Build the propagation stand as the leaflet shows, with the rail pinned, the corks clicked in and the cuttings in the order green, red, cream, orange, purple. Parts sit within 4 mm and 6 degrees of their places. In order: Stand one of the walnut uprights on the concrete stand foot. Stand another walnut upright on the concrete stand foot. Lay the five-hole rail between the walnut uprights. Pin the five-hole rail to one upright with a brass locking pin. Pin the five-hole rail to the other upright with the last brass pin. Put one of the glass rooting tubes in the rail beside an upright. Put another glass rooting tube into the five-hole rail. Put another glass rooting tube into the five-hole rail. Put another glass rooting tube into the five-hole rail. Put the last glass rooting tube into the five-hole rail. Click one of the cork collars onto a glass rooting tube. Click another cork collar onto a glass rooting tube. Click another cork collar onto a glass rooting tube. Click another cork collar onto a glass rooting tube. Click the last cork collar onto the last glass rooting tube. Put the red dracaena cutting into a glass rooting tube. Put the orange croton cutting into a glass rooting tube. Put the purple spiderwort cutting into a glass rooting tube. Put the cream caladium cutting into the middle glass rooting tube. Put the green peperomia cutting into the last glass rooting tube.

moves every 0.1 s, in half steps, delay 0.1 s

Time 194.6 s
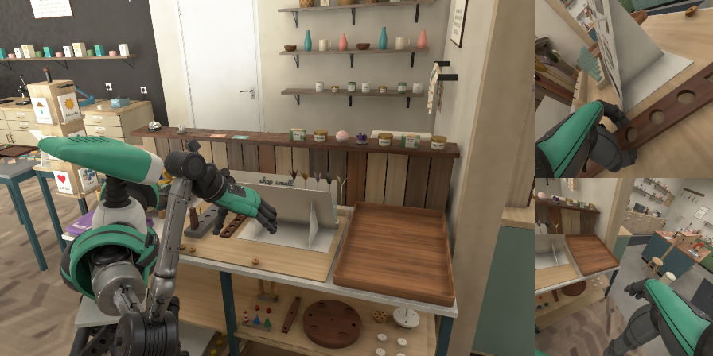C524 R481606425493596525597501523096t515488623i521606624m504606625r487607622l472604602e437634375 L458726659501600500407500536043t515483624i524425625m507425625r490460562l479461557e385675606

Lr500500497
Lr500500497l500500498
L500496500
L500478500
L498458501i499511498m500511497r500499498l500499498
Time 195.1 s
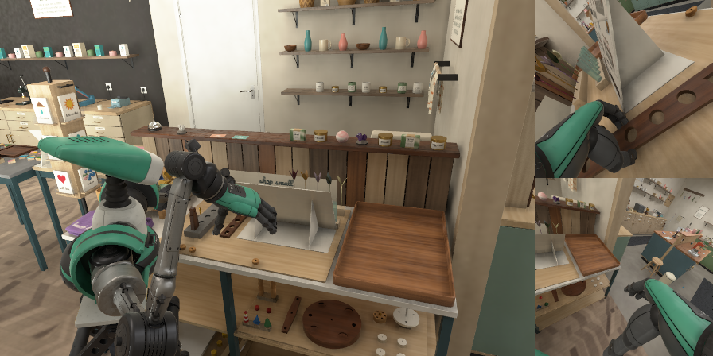C524 R481606425493596525597501523096t515488623i521606624m504606625r487607622l472604602e437634375 L459725659501600500407501536043t515483624i524425625m506425625r491460558l479460553e385675607

L494442502499500498500
L490432503498500497500
L475420504497500492500r499499499l500499499
L456414505495500486500
L440414508494500485500
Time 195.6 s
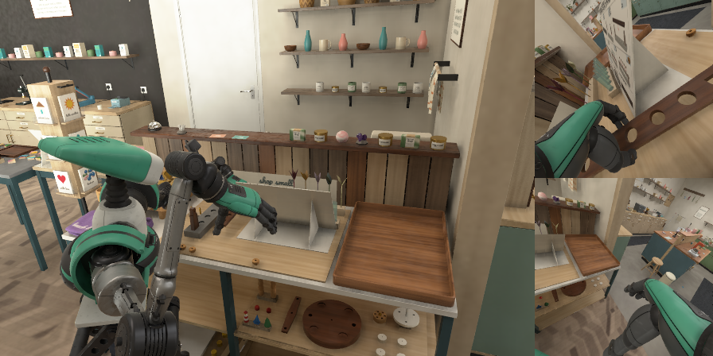C524 R481606425493596525597501523096t515488623i521606624m504606625r487607622l472604602e437634375 L455708660505600499407505536043t515483624i524425625m506425625r490459556l479459551e381673609

L432418509492500483500r500498500
L427424510491500482500
L423428508491500482500
L420432510491500482500
L418438512491500482500
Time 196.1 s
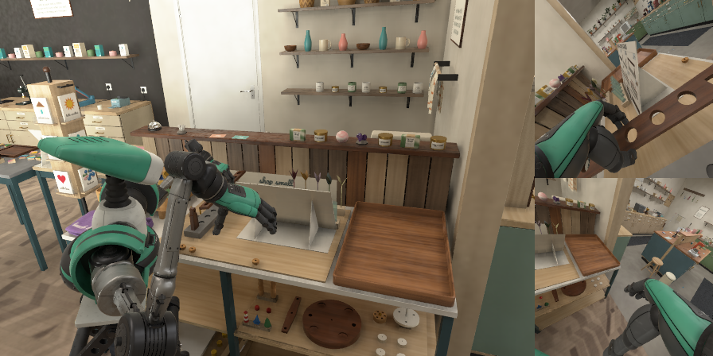C524 R481606425493596526597501523096t515488623i521606624m504606625r487607622l472604602e437634375 L434684662524597492410525535043t515483624i524425625m506425625r490457556l478459551e366672609

L417456510490500480500
L423480508490500480500e468504494
L449512506492500486500e471506492
L478534504
L496542501
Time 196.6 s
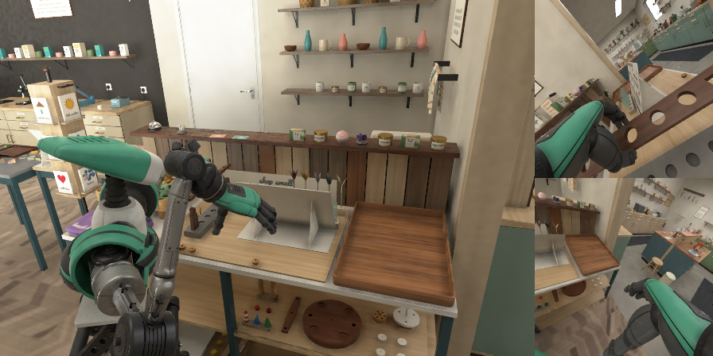C524 R481606425493596526597501523096t515488623i521606624m504606625r487607622l472604602e437634375 L419681664538591486414540532043t515483624i524425625m506425625r490457556l478459551e360674608

L500536500
L500520500
hold
hold
hold
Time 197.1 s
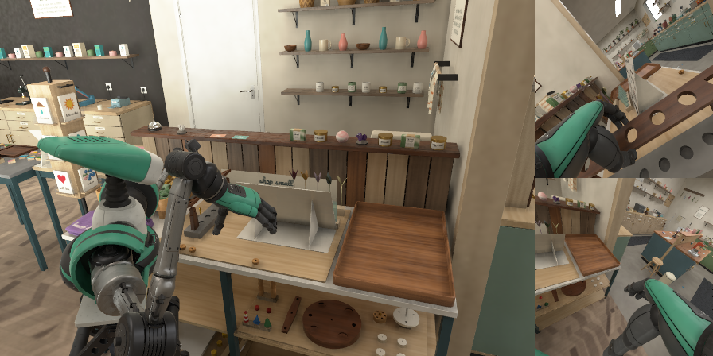C524 R481606425493596525597501523096t515488623i521606624m504606625r487607622l472604602e436634375 L419687664538592486414540532043t515483624i524425625m506425625r490457556l478459551e359676606

hold
L500502500499502498500
L498508501498502497500
L498510501496500498500
L498510501
L498510501497500500500
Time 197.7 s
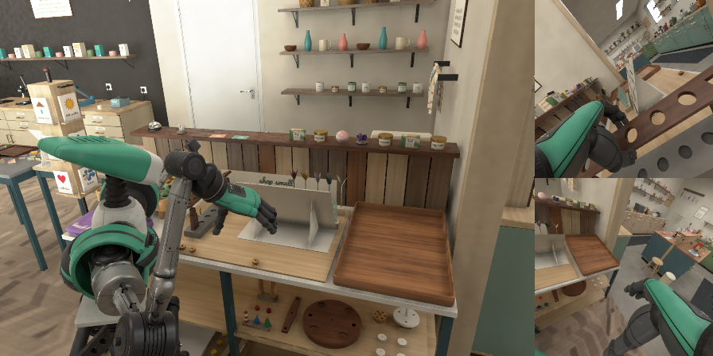C524 R481606425493596525597501523096t515488623i521606624m504606625r487607622l472604602e436634375 L419689664539591484415542532043t515483624i524425625m506425625r490457556l478459551e360676606

L498510501
L500510500
L502508499
L503504498
L506502495501500502500
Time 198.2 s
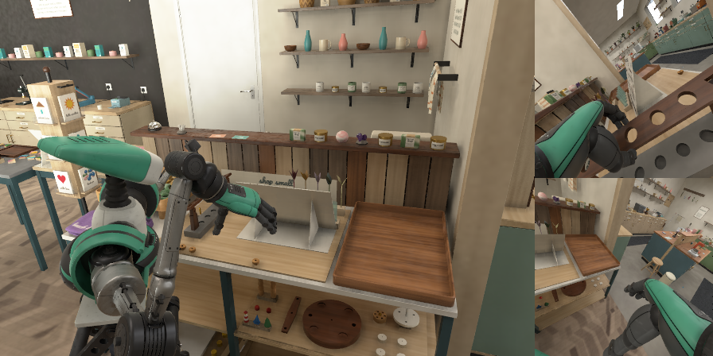C524 R481606425493596525597501523096t515488623i521606624m504606625r487607622l472604602e436634375 L419692664539591483415542532043t515483624i524425625m506425625r490457556l478459551e360676606

L509500496502500503500
L511498494504500512500
L511496494510500523500
L509498496514500532500
L509498496514500535500
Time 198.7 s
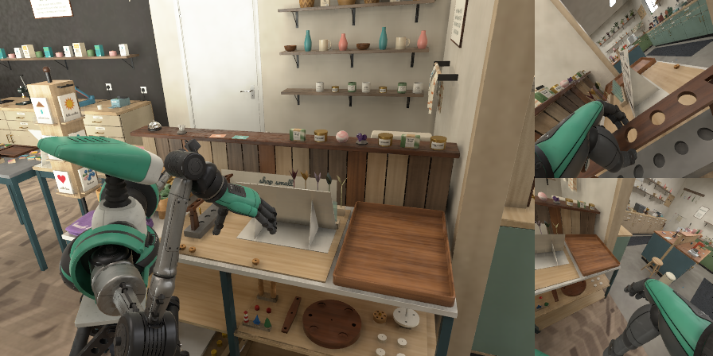C524 R481606425493596525597501523096t515488623i521606624m504606625r487607622l472604602e436634375 L421692663527596488411529534043t515483624i524425625m506425625r490457556l478459551e360676606

L509498496511500532500
L508500497512500529500
L504504499509500521500
L500506500504500509500
L497506500
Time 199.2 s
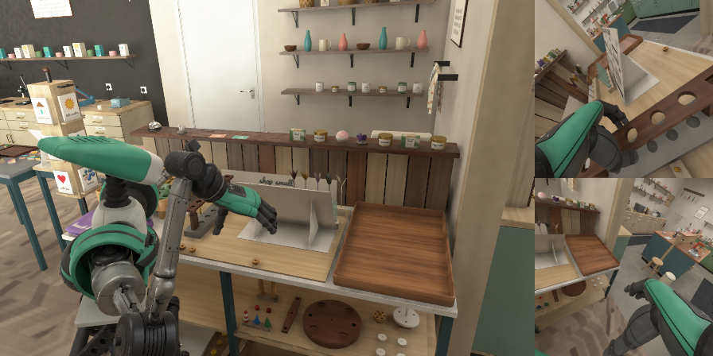C524 R481606425493596525597501523096t515488623i521606624m504606625r487607622l472604602e436634375 L422693663501600498406502535043t515483624i524425625m506425625r490457556l478459551e359671609

hold
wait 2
L500500500
hold
L500504500498500501500
L500508500t503478496r500500499
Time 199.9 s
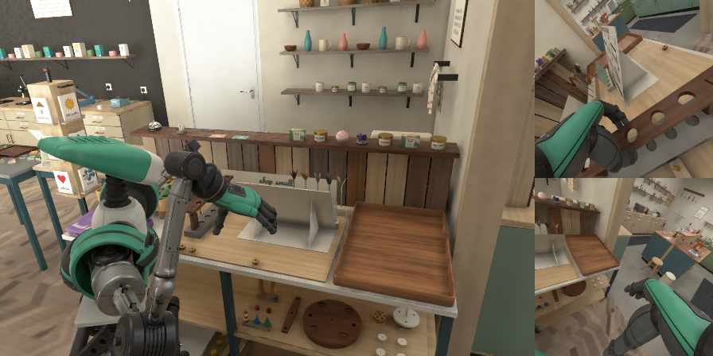C524 R481606425493596525597501523096t515488623i521606624m504606625r487607622l472604602e436634375 L422694663501600498406502535043t515483624i524425625m506425625r490457556l478459551e359671609

L498508501
L498508501
L499508498
L499508498
L500508500501500502500
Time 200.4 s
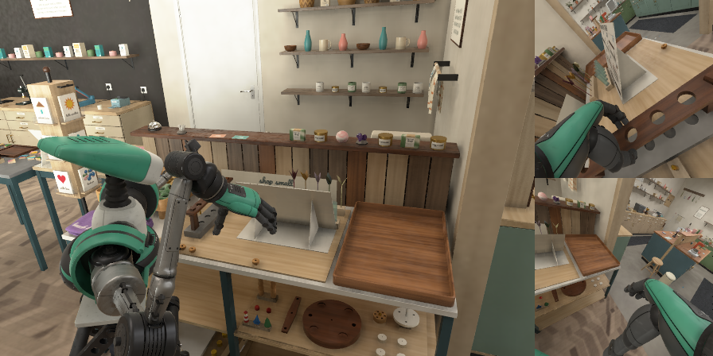C524 R481606425493596525597501523096t515488623i521606624m504606625r487607622l472604602e436634375 L421697663501600497406502535043t515483624i524425625m506425625r490457556l478459551e359672608

L500508500
L500508500
L500506500
L497506500
hold
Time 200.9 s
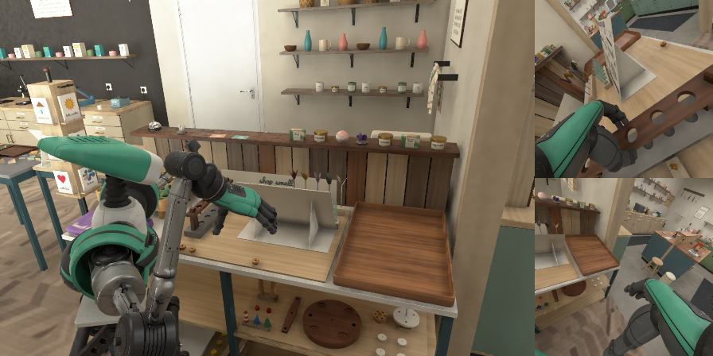C524 R481606425493596525597501523096t515488623i521606624m504606625r487607622l472604602e436634375 L421699663500600498406501535043t515483624i524425625m506425625r490457556l478459551e359673608

L500500500
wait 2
Lt501484497i499508499m499508498
Lt500495500i500502500m500502500
Lt500501500i500499500m500499500
Lt500501500i500499500m500499500
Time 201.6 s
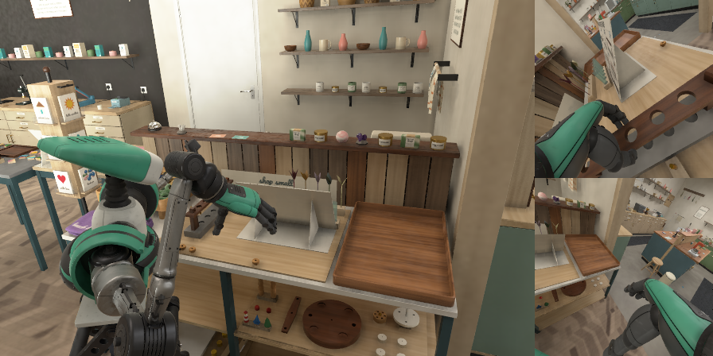C524 R481606425493596526597501523096t515488623i521606624m504606625r487607622l472604602e436634375 L421699663500600498406501535044t515484625i524425625m506425625r490457556l478459551e359673608

L500502500t500502500i500498500m500498500
Lt500502500i500498500m500498500
Lt500506500i500494500m500493500r500501502l500501501
Lt500508500i500491500m500491500r500501504l500501503
Ll501502507
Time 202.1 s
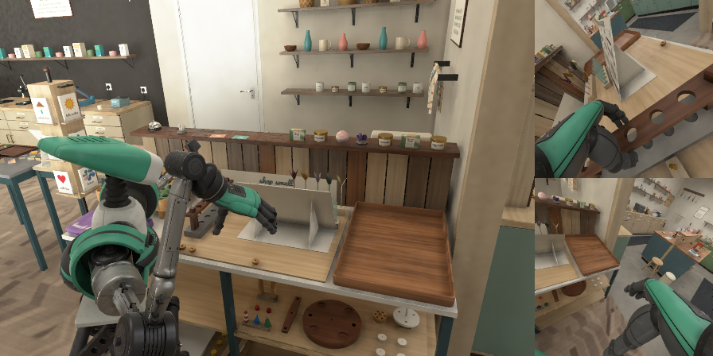C524 R481606425493596525597501523096t515488623i521606624m504606625r487607622l472604602e436634375 L421700663500600498406501535054t515488625i524420625m506419625r490458557l478459551e359673608

Lt500503500r500501506
Ll500500503
Lr500500503l500500502
Lr500500502l500500502
Lr500500502
hold
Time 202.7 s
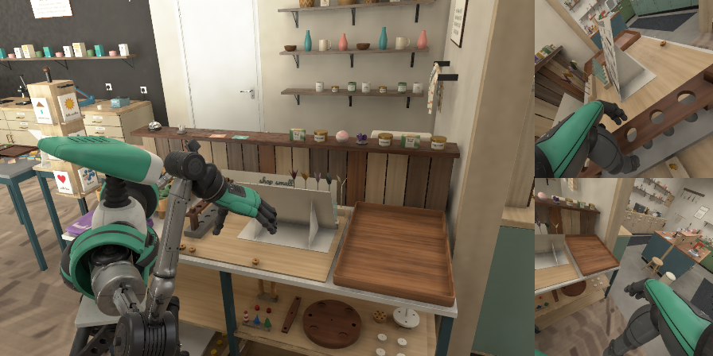C524 R481606425493596525597501523096t515488623i521606624m504606625r487607622l472604602e436634375 L421700663500600498406501535064t515493625i524414625m506414625r490459564l479461559e359673608

Lr500501501
Lr500501501
L500494500
L498476501
L498456501
L506444495497496500500
L519446485493490500500
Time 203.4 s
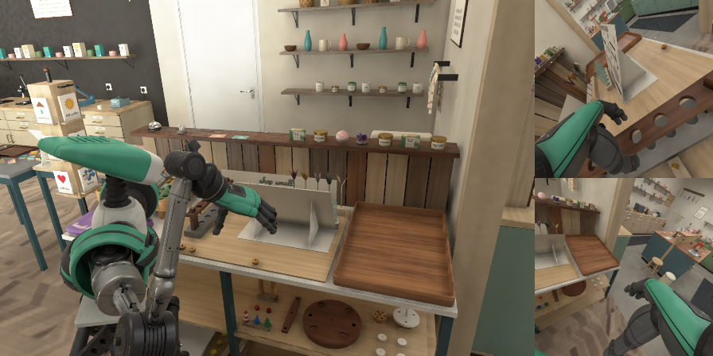C524 R481606425493596525597501523096t515488623i521606624m504606625r487607622l472604602e436634375 L422692663500600497406502534064t515493625i524414625m506414625r490460566l479461559e359670609

L543460470486482501500
L557478456481476502500e507504500
L551490461484476502500
L535496473488482501500
L519500485
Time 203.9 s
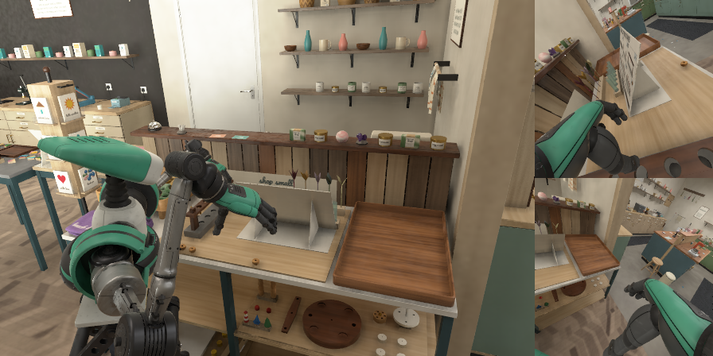C524 R481606425493596525597501523096t515488623i521606624m504606625r487607622l472604602e437634375 L434685654501599484401503516064t515493625i524414625m506414625r490460566l479461559e361671609

L504500495497496500500
hold
L500500500
B499501500
B495504502
